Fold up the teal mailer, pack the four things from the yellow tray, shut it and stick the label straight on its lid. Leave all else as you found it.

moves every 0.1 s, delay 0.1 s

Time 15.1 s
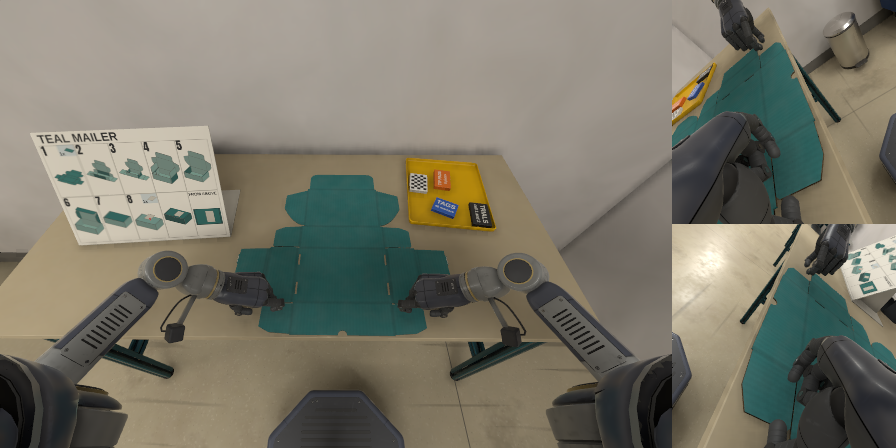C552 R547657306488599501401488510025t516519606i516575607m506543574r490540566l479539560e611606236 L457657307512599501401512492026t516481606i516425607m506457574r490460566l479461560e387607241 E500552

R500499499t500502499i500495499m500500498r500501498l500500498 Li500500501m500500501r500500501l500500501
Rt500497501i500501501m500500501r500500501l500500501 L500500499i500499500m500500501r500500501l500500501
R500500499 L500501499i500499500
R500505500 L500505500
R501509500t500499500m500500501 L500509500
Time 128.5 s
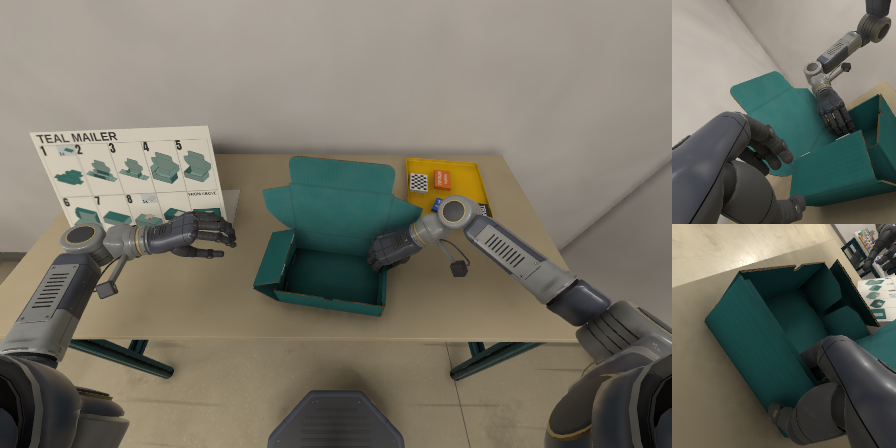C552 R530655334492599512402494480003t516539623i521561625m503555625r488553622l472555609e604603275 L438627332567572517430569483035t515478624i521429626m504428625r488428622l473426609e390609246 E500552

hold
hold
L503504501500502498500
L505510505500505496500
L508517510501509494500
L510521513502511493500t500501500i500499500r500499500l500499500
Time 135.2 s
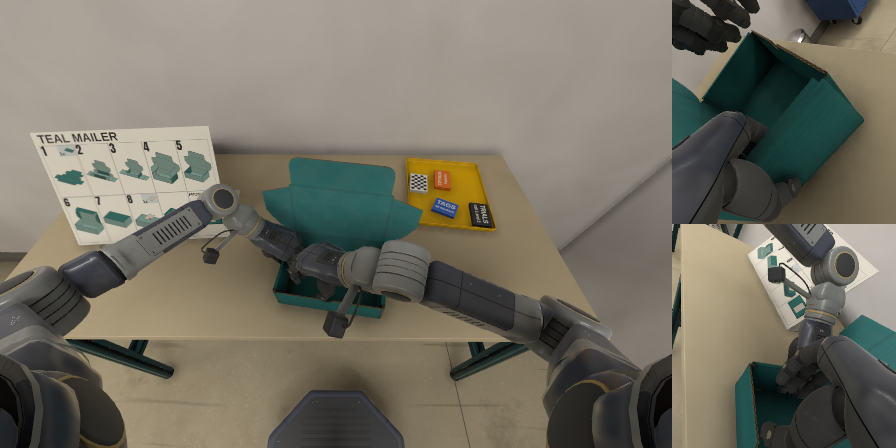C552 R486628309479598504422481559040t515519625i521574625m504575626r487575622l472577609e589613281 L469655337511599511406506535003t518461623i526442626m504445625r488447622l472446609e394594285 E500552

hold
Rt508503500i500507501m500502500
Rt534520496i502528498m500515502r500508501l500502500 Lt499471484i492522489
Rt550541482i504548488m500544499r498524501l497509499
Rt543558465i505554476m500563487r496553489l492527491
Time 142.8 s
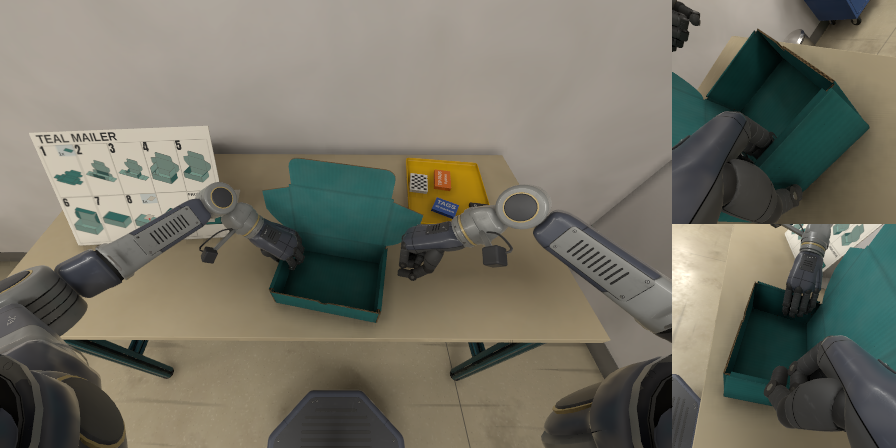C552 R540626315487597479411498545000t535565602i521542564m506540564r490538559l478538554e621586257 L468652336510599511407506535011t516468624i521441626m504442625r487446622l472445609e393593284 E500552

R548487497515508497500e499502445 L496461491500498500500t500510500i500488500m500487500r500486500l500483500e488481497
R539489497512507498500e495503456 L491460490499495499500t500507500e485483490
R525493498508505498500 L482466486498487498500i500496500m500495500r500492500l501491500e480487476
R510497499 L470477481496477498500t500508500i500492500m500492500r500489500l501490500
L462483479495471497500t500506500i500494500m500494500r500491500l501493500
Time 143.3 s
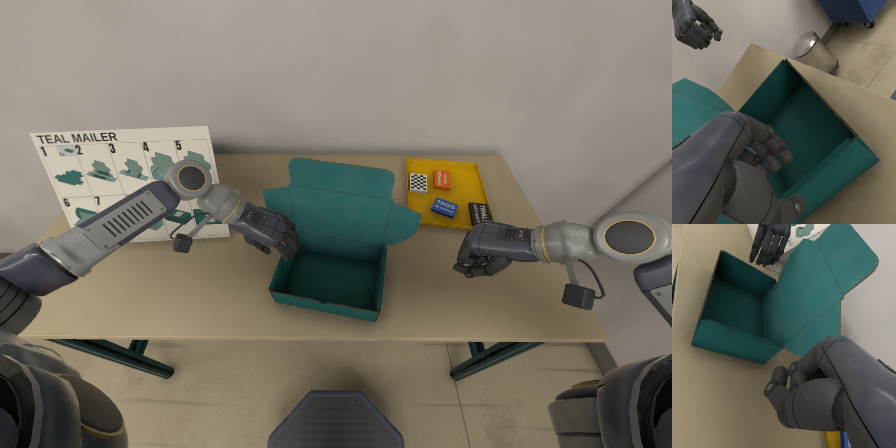C552 R564620315490599506418488556000t535565602i521542564m506540564r490538559l478538554e620587229 L464632331510599511403507525035t515478624i521428626m504428625r487430622l472427609e384584278 E500552

L461485478495469497500t500511500i500489499m500489500r500488500l501492500e479495437
L461485478496469497500t500504500i500496499m500496500r500496500l500496500
L462485478496469498500t500511500i500490500m500490500r500490500l500492500
L466486480495472498500t500505500i500495500m500495500r500495500
L471489483496478498500t500510500i500491500m500490500r500491499l500492498e501490455
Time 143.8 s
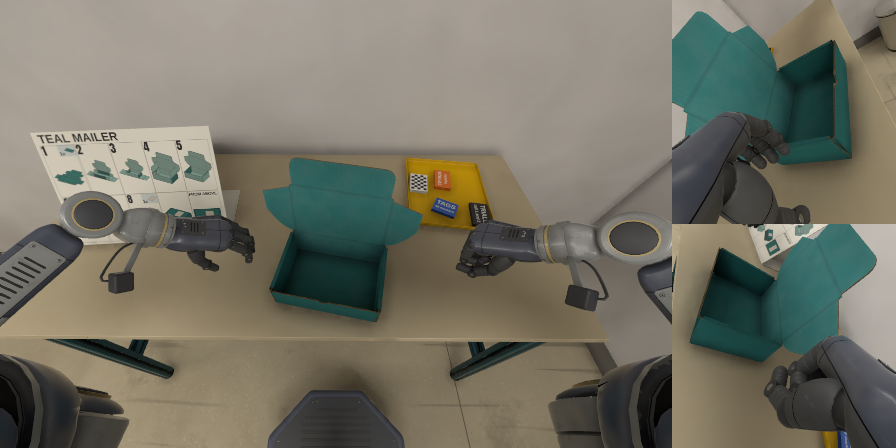C552 R564620315490599506418489556000t535565602i521542564m506540564r490538559l478538554e621586230 L443623320510599509407512466057t515489624i521417625m504417625r487416622l472415610e375582243 E500552

L481493489498486499500l500494498
L492497495499494500500
hold
hold
L500500499500500500500
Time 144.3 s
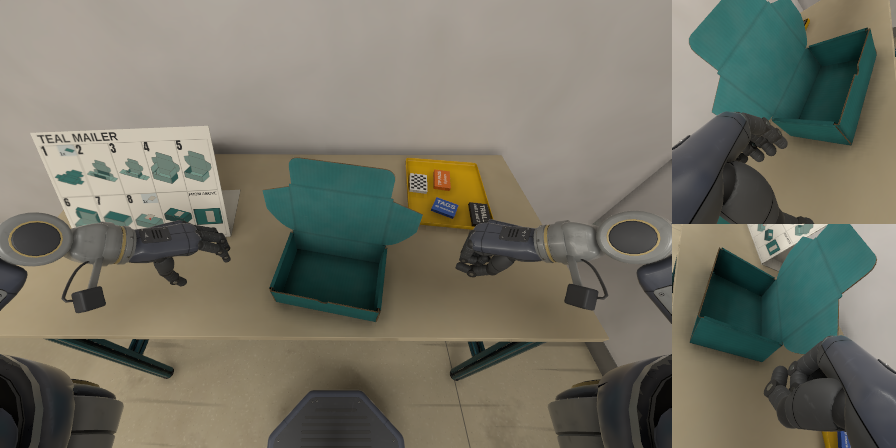C552 R564620315490599506418489556000t535565602i521542564m506540564r490538559l478538554e621586230 L434620315510599507418512445076t515499624i521408625m504407625r487408621l472406607e375579229 E500552

hold
hold
R499499498
hold
hold
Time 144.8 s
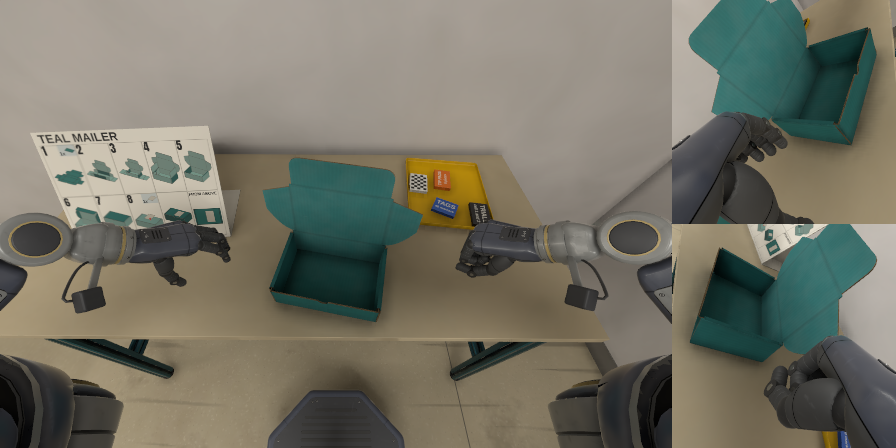C552 R564620315490599506418489556000t535565602i521542564m506540564r490538559l478538554e621586230 L434620315510599507418512445076t515499624i521408625m504407625r487408621l472406607e375579229 E500552

hold
Rt500499501i499498503
Rt499488511i499495524m500498512r500499502l500499501
Rt496467522i500511551m499510540r500499527l502494512
Rt490442521i502549558m499541557r497526558l500506540
Rt486447511i504566536m498564545r497559558l496541552
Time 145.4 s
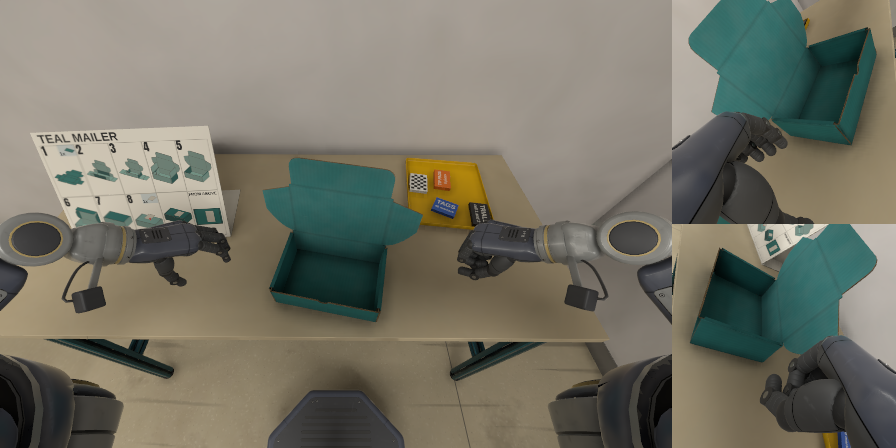C552 R564620315490599506418489556000t535551615i520536589m506538580r491535566l479535558e621586230 L434620315510599507418512445076t515499624i521408625m504407625r487408621l472406607e375579229 E500552

Rt485459500i500551508m499554520r497568532l492572532
Rt489476496i499524497r500545506l495556508
Ri498508498m500511499l496529493
Rr500506499l500509496
Rr500503499l499506497
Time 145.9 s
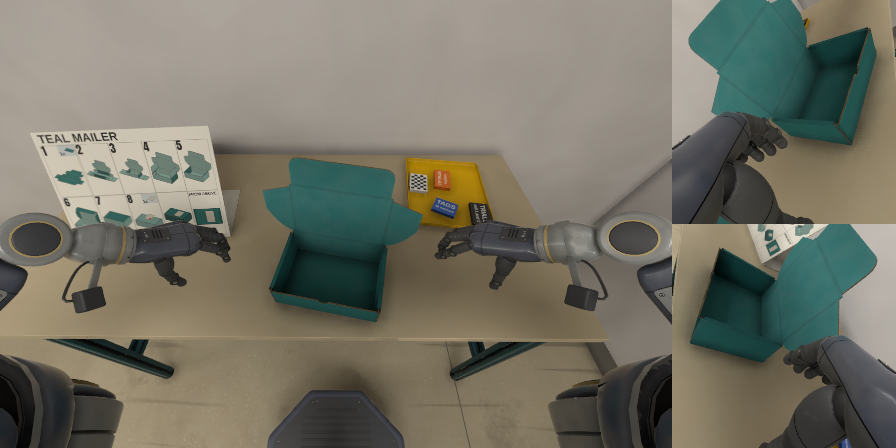C552 R564620315490599506418489556096t516490624i521604625m504604625r488604623l473598605e621586230 L434620315510599507418512445076t515499624i521408625m504407625r487408621l472406607e375579229 E500552

hold
B500498501
B499491508
L501499499 B497479518
B495466528
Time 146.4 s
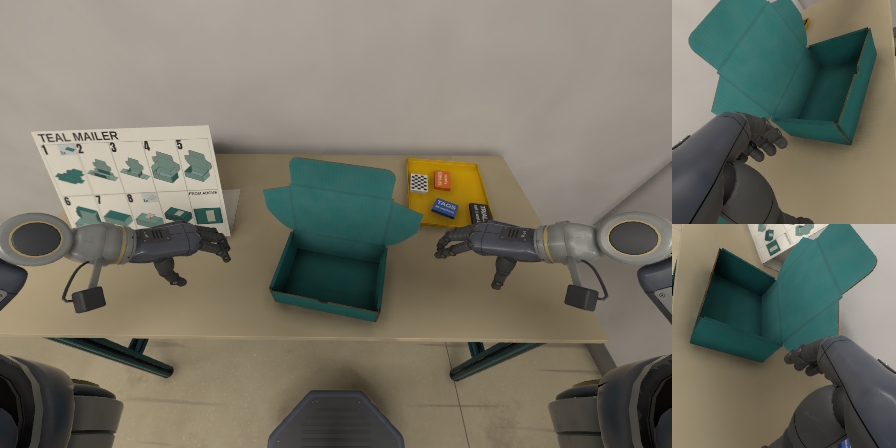C552 R565620315491599506418489556096t515488623i521605624m504606625r487607622l472604602e622586230 L434620315510599507418512445076t515499624i521408625m504407625r487408621l472406607e376579229 E500552

R506500498501500501500 B494455537
B494447544
B493442547
B493442548
B494445546
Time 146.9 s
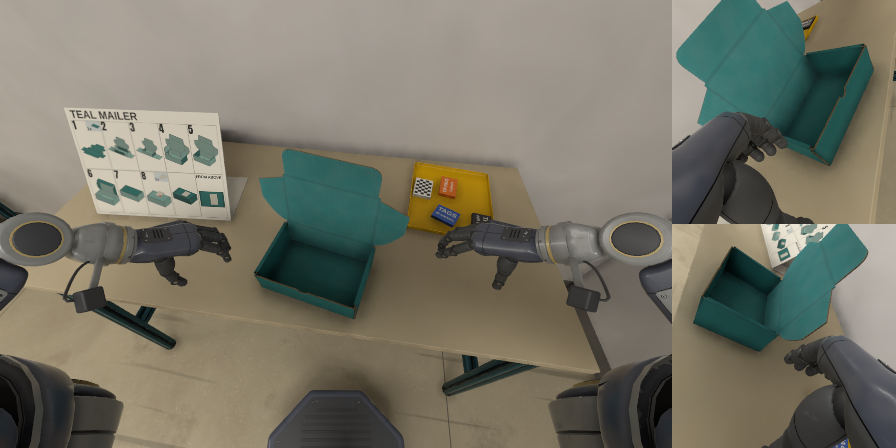C552 R564620315490599507418488556096t515488623i521605624m504606625r487607622l472604602e620587230 L434620315510599507418512445076t515499624i521408625m504407625r487408621l472406607e375579230 E500552

B495450542
B495458535
B496470525
B497483514
hold
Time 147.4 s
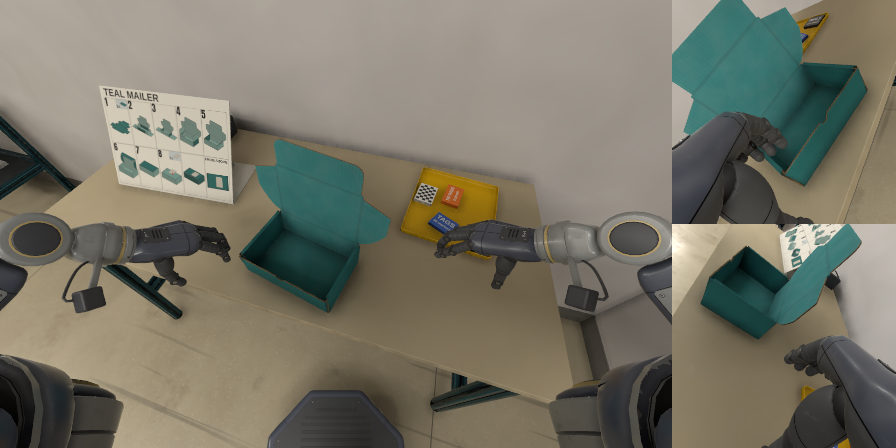C552 R563620315490599507418488556096t515488623i521605624m504606625r487607622l472604602e619587230 L433620315510599507417512445076t515499624i521408625m504407625r487408621l472406607e373579230 E500552

hold
hold
R501500499
hold
hold
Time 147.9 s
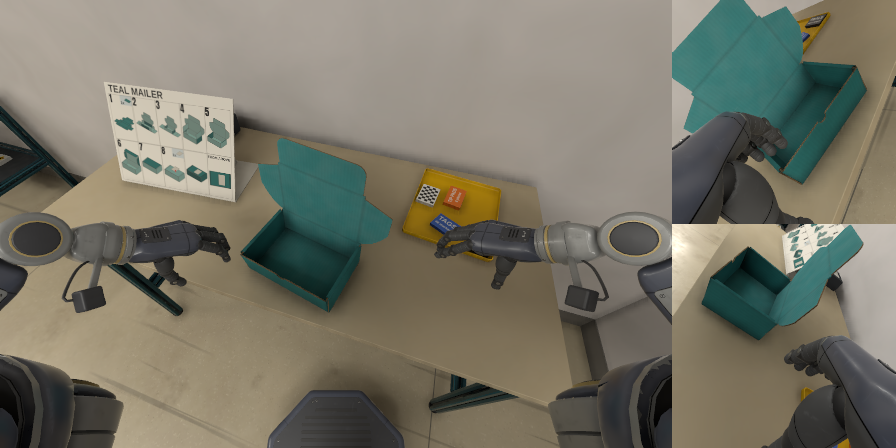C552 R565620315490599507418488556096t515488623i521605624m504606625r487607622l472604602e622587229 L434620315510599507418512445076t515499624i521408625m504407625r487408621l472406607e376579229 E500552

L501499499
hold
hold
R502501510499510500500
R506503521499520500500t500503501i500497501m500496500r500496500l500498501
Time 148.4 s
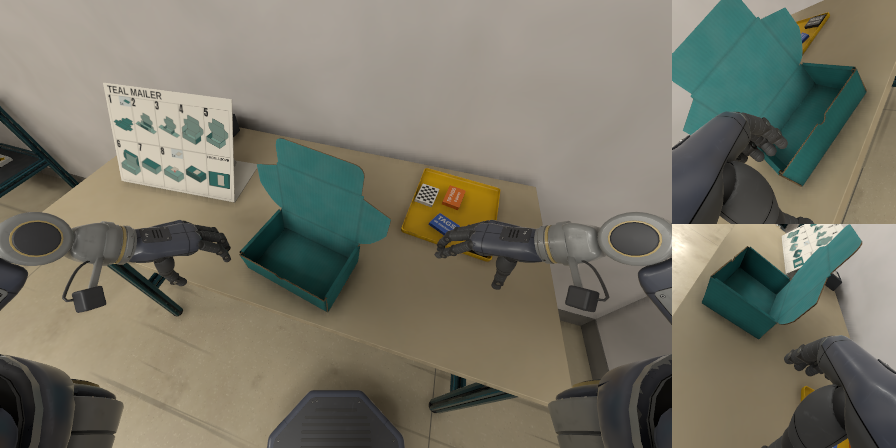C552 R564620315490599507418488556096t515488623i521605624m504606625r487607622l472604602e621587229 L434620315510599507418512445076t515499624i521408625m504407625r487408621l472406607e375579230 E500552

R508504531498528500500t500507502i500496501m500497501
R509504538497534499500t500502501i500497501m500496501
R509504541498537499500t500505501i500496501m500497500r500497500l500498501
R509504541499537500500t500511503i500493502m500495500r500496500l501497502
R509504541498537500500t500503501i500497500m500501500l500499501
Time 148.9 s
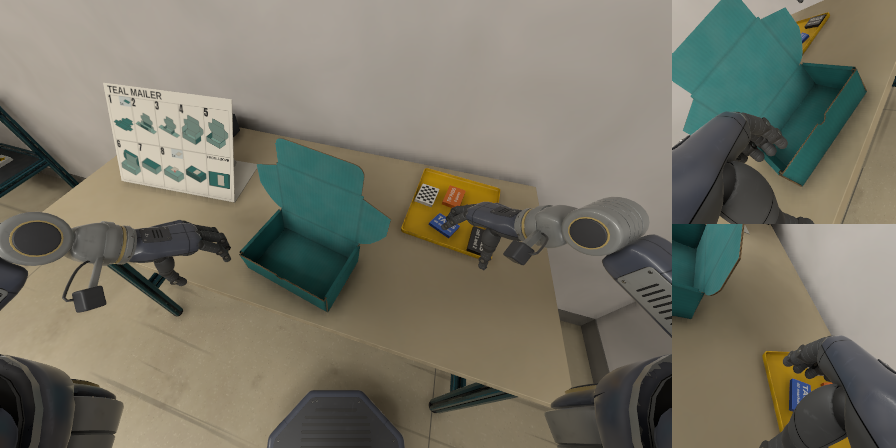C552 R569622333494600506459493591094t515492624i521601626m504602626r488602622l472602604e623584240 L434620315510599507418512445076t515499624i521408625m504407625r487408621l472406607e375579230 E500552

R509505541498538499500t500509501i500497500m500499500r500496500l500497502
R509505541498538499500t500495499i500502499m500497500l500499500e487505555
R509504541498537499500t500497498i500499499r500495500l501497502e483501557
R510504542498537499500t500497498m500496500r500496500l500499501e477498558
R510504540498537499500i500497500m500496500l500496502e472496556
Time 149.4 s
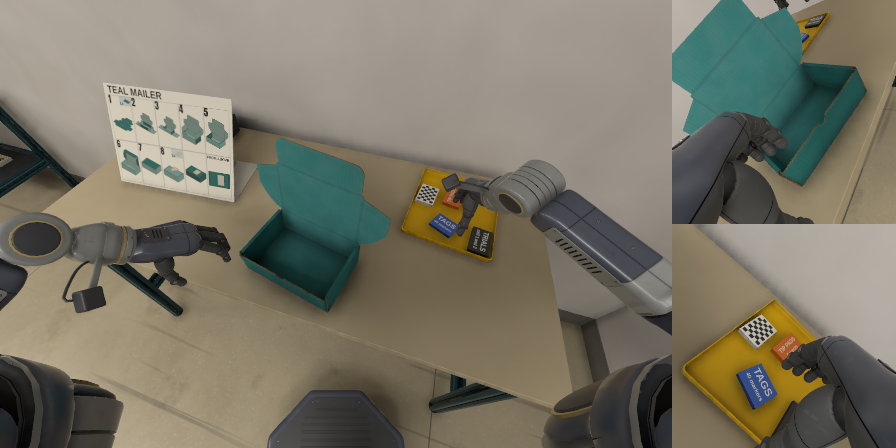C552 R574626358498600503535498594085t515497625i521596626m504597626r488595622l472598606e615586274 L434620315510599507418512445076t515499624i521408625m504407625r487408621l472406607e375578229 E500552

R508503533498531499500t500503500i500497500m500496500l500498501e473495547
R506502525499524499500t500507501i500496500m500498500r500499500l500498501
R503501513500514499500t500518501i500491501m500496500
R501500503500504499500t500503500i501500500m500499500
Rt500508500i500496500m500496500
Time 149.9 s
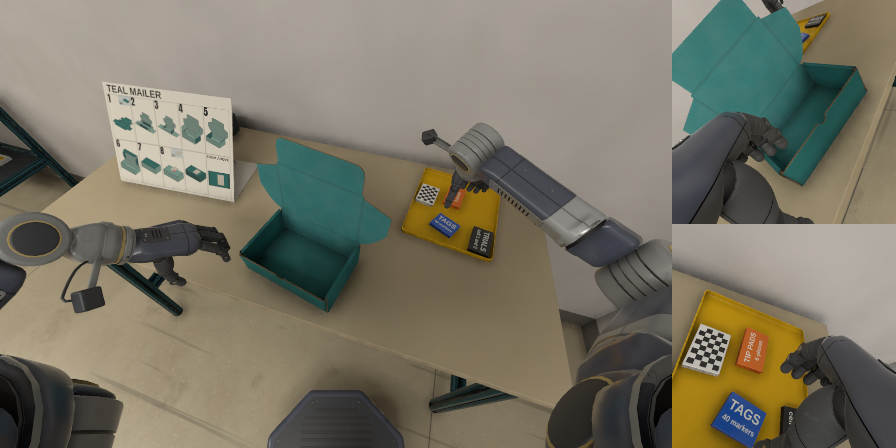C552 R578627372500600500572500570071t515506625i521590626m504593626r488593622l472594607e606585289 L434620315510599507418512445076t515499624i521408625m504407625r487408621l472406607e375578229 E500552

Rt499491499i500504499m500501500
hold
hold
hold
R501500500
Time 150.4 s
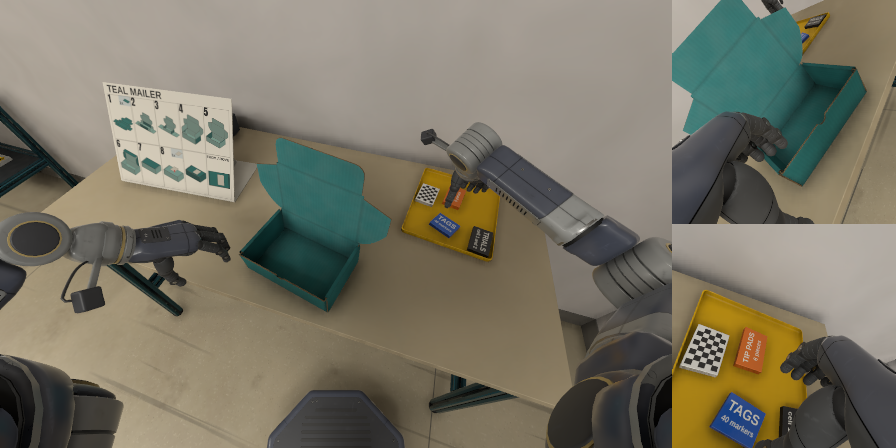C552 R578627372500600500572500570075t514502625i521592625m504592626r488593622l472594607e605584290 L434620315510599507418512445076t515499624i521408625m504407625r487408621l472406607e375578229 E500552

hold
hold
hold
R501515499500501500500
R502533499
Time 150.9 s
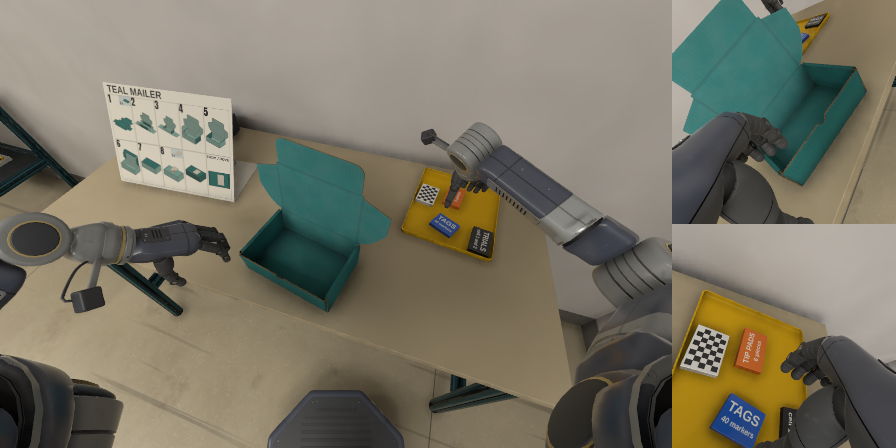C552 R578630373500600500572500569076t514501624i521592625m504593626r488593622l472594607e605586289 L434620315510599507418512445076t515499624i521408625m504407625r487408621l472406607e375578229 E500552

R503546499500501500500e495518494
R504550499500502500500e493518495
R503543499e493517496
R501531498e494513497
R500520498
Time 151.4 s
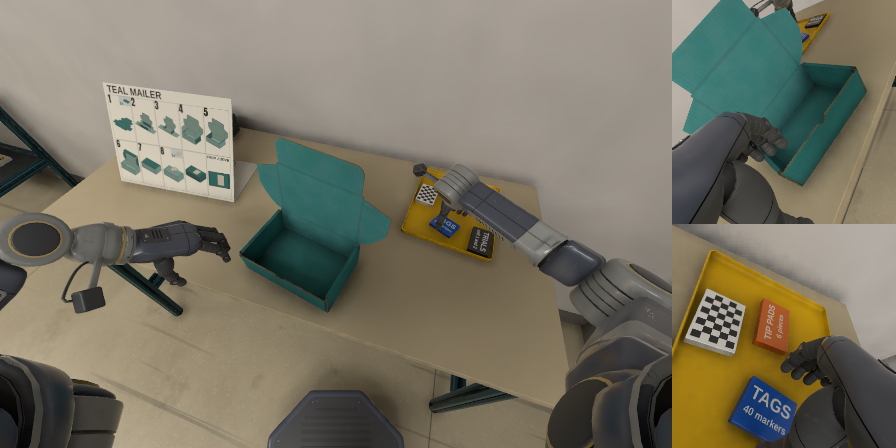C552 R579652372500600499573500568076t514501624i521592625m504593626r488593622l472594607e602594287 L434620315510599507418512445076t515499624i521408625m504407625r487408621l472406607e375579229 E500552

R500513499t501504500i500496500m500496500r500496500l500496501
R500507499t501511500i500488500m500488500r500488500l500489502
Rt500511500i500488500m500488500r500488500l500489501
Rt500511500i500488500m500488500r500488500l500487500
Rt500510500i500488500m500488500r500488500l500488500
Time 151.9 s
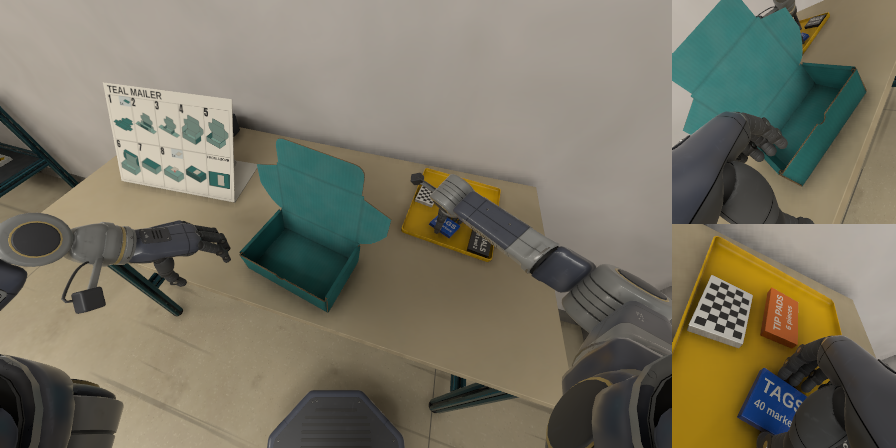C552 R579658373500600500573500568055t515511625i521581625m504582625r488581622l472583609e601597287 L434620315510599507418512445076t515499624i521408625m504407625r487408621l472406607e375579229 E500552

Rt500499500i500499500m500498500r500495500l500497500
Rt501514498i500495499m500500499r500499500
Rt501530494i500489497m500498498r500497499
Rt502539490i500483496m500494498r500496499
Rt502536491i499481497m500492499
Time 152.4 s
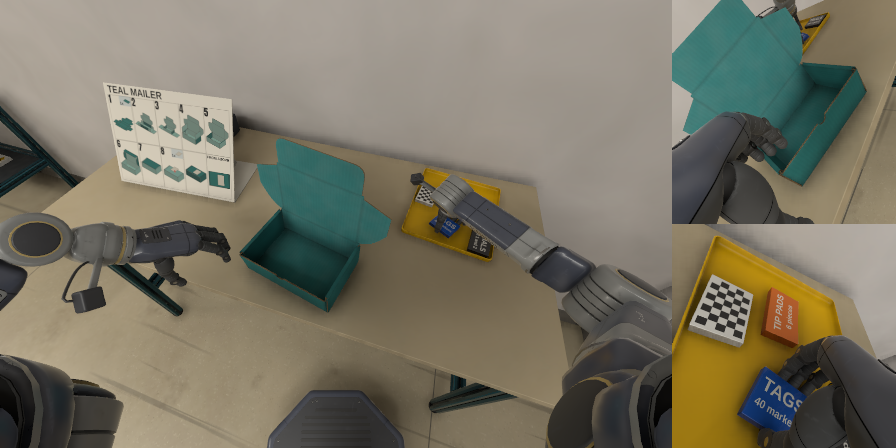C552 R579658372500600500573500568050t516514624i521578625m504579625r487578622l472577609e601597287 L434620315510599507418512445076t515499624i521408625m504407625r487408621l472406607e375579229 E500552

Rt501537490i499477496m500489498l500496500
hold
Ri500477495
R501499499r501495499
R501496499
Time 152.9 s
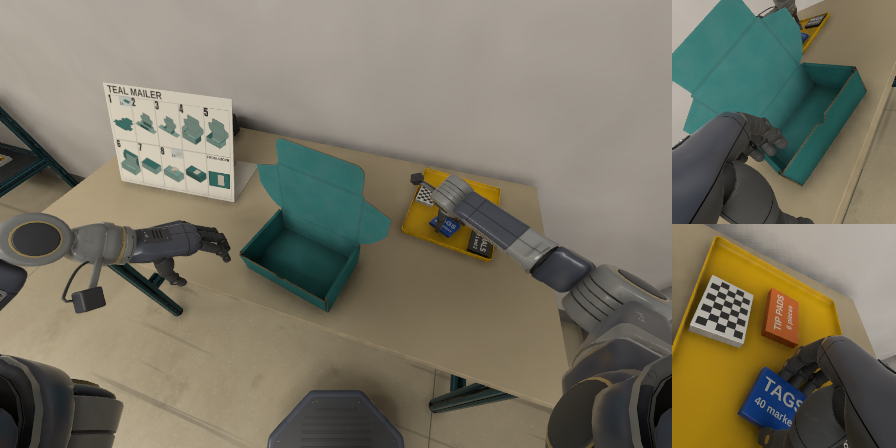C552 R579658372500600500573500568049t516514624i521578625m503578625r487578622l472574609e601597287 L434620315510599507418512445076t515499624i521408625m504407625r487408621l472406607e375579229 E500552

R500489499
R500474499
R500459498e508483504
R499449496500499500500e511477504
R495447490500497500500e511479501
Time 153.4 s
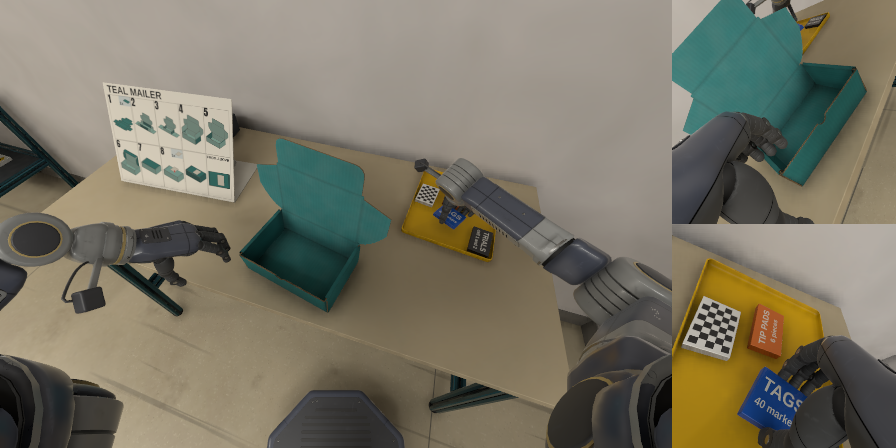C552 R579644372500600500573500568049t516514624i521578625m503578625r488578622l472574609e603593287 L434620315510599507418512445076t515499624i521408625m504407625r487408621l472406607e375579229 E500552

R484457473500490500500e515487490
R474471455500483500500t500538489m501490498e518497478
R469487443500480500500e518504471
R466499438499478500500e515507469
R464504437499477500500e512508470
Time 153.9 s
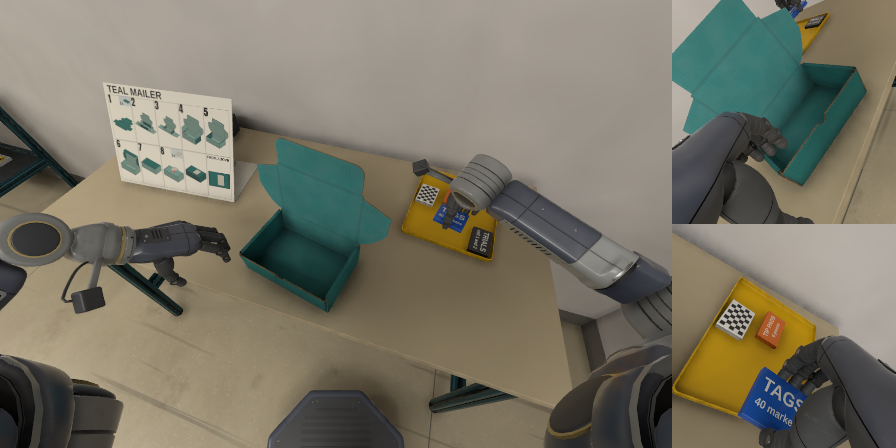C552 R567627351501600501552499585049t515514624i521578625m504578625r488578622l472574609e612588279 L434620315510599507418512445076t515499624i521408625m504407625r487408621l472406607e375579229 E500552

R463505438499477501500e510506472
R461505439499476501500e507505477
R457504443499474500500e503503488
R448504453499471500500e495503509
R439505467499469501500e486504529
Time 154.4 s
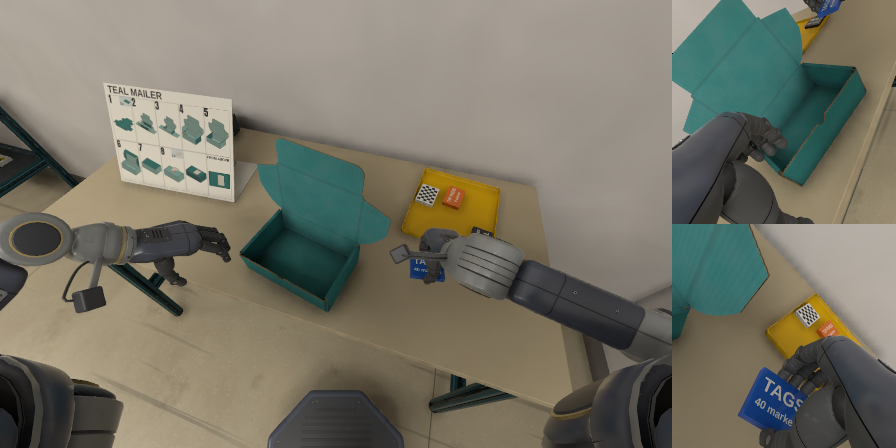C552 R545629319501600501508499600049t514514624i521578625m504578625r488578622l472574609e616591266 L434620315510599507418512445076t515499624i521408625m504407625r487408621l472406607e375579229 E500552

R433505488499469501500e474505546
R432505507499470500500e465502554
R434505522499473500500e461497552
R437503532500475501500e460493545
R438502537500476502500e460490540
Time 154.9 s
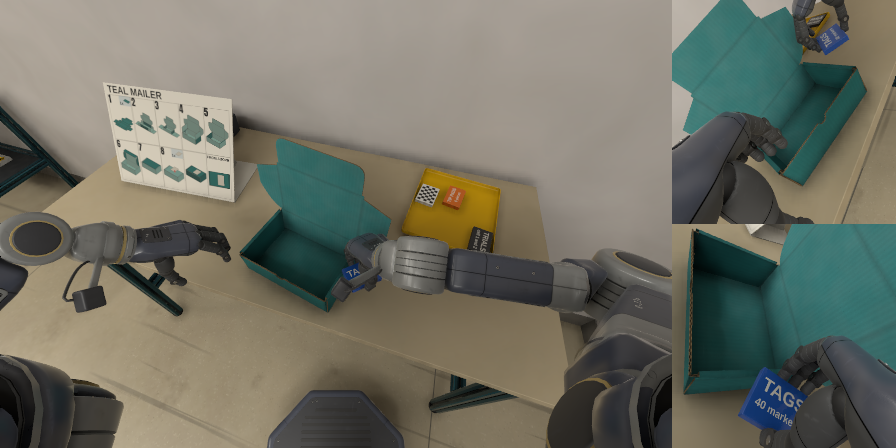C552 R509632320501600500454501589049t514514624i521578625m504578625r488578622l472574609e601592290 L434620315510599507418512445076t515499624i521408625m504407625r487408621l472406607e375579229 E500552

R440502539500477502500e458489535
R440502539501477501500t503538489e455488531
R442502538501478501500e452487527
R450501533501482502500e458491519
R462500526501486502500e465495512
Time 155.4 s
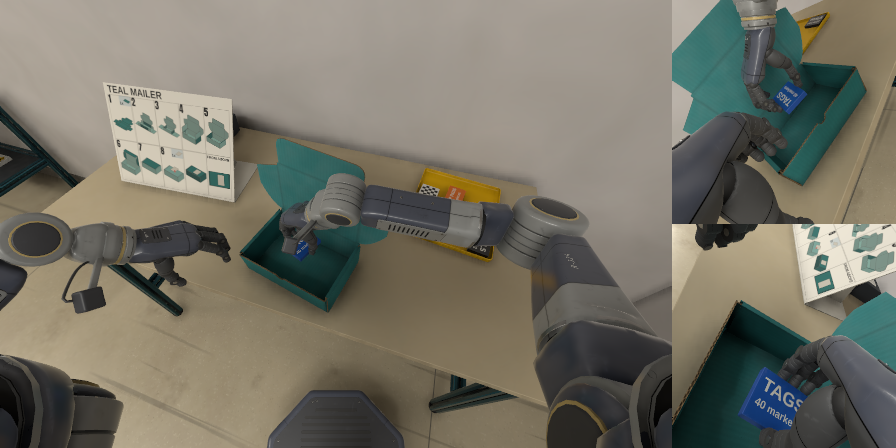C552 R474634342501600499419501558049t515514624i521578625m504578625r488578622l472574609e572583311 L434620315510599507418512445076t515499624i521408625m504407625r487408621l472406607e376579229 E500552

R480499514501492502500e480497506
Re495500501
R502499501
hold
R501502500
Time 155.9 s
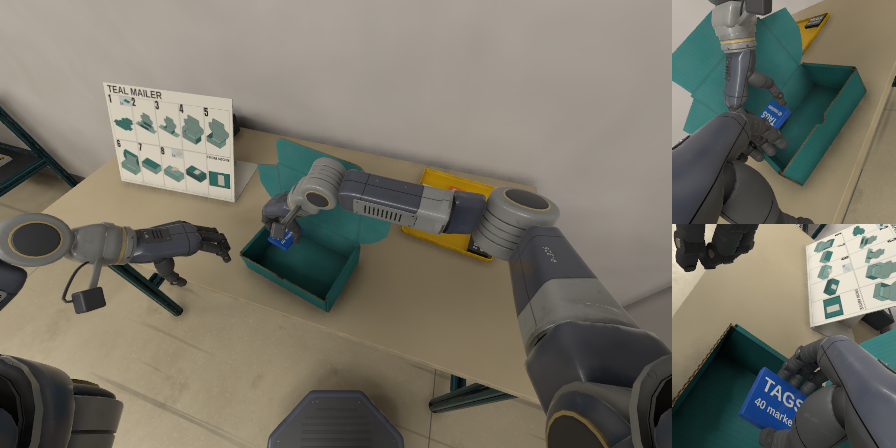C552 R468634346500600500415500552049t515514624i521578625m504578625r488578622l472574609e567583313 L434620315510599507418512445076t515499624i521408625m504407625r487408621l472406607e375579229 E500552

R500512500
R500524499
R501534499
R501540499e496517494
R501535499
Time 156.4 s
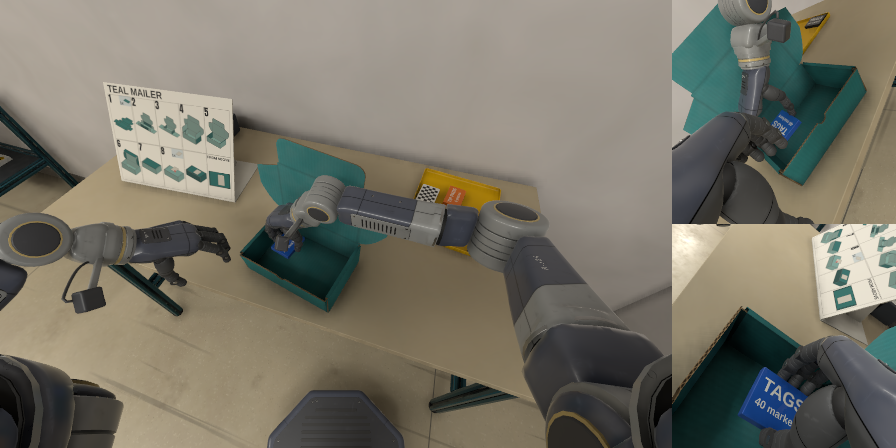C552 R468646346500600500415500553049t515514624i521578625m504578625r488578622l472574609e566588311 L434620315510599507418512445076t515499624i521408625m504407625r487408621l472406607e376579229 E500552

R501525499
R501516499
R501511499t502529494i499483497m500492499r500496499
R501505499500500500500t500510499i500494500m500497500r500499500
Rt500499500i500501500m500501500r500501500l500501500
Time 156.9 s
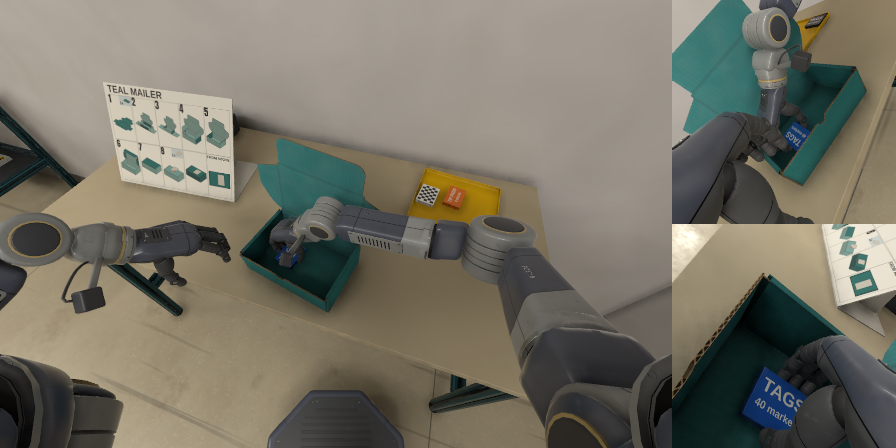C552 R468658346500600500415500552049t515514624i521578625m504578625r488578621l472574609e565594309 L434620315510599507418512445076t515499624i521408625m504407625r487408621l472406607e376579229 E500552

Rt500498500i500502500m500502500r500502500l500503500
Rt500497500i500503500m500503500r500503500l500504500
Rt500497500i500504500m500505500r500505500l500505500
Rt500491500i500511500m500512500r500510500l500515500
Rt500493500i500512500m500513500r500507500
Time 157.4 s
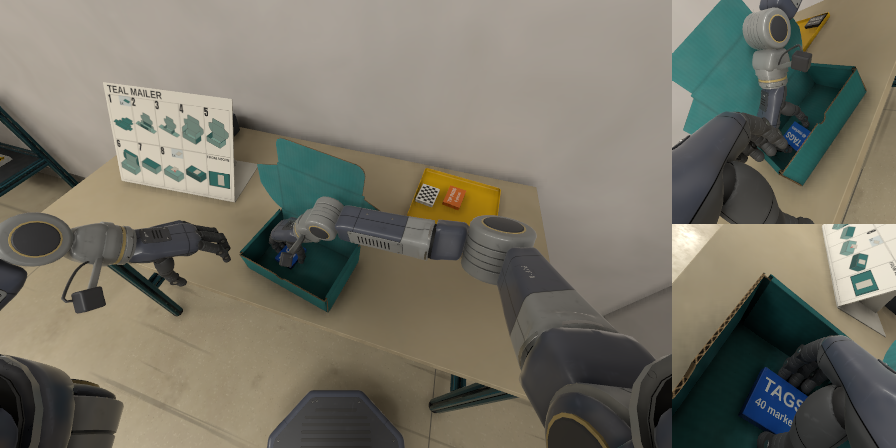C552 R468658346500600500415500552058t515510625i521582626m504582625r487583622l472579609e565594309 L434620315510599507418512445076t515499624i521408625m504407625r487408621l472406607e375579229 E500552

Rt500496499i500511499m500511499
Rt500501500i500501500m500507500
Rt500501500i500496500
hold
Ri500497500m500501500
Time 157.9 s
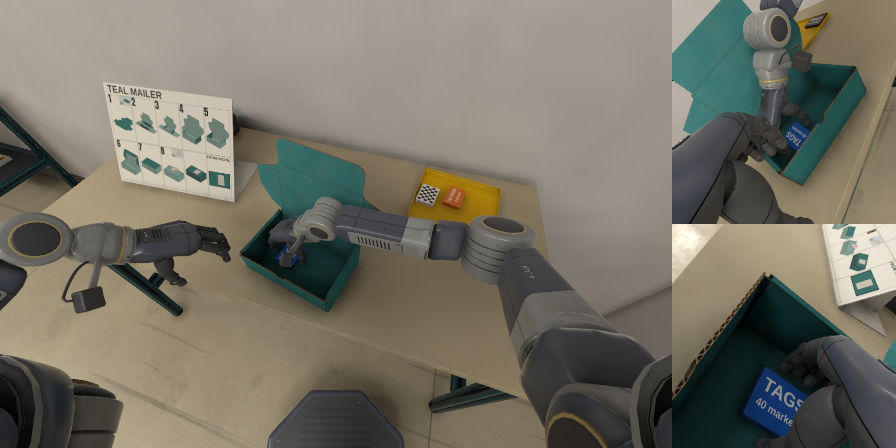C552 R468658346500600500415500552072t515505624i521590625m504595625r487589622l472589609e565594309 L434620315510599507418512445076t515499624i521408625m504407625r487408621l472406607e376579229 E500552

Rm500499500
hold
Rm500498500
Rm500497501
hold
Rm500497501
Rm500496500
hold
R502498499m501496500
R502486499
R501472499
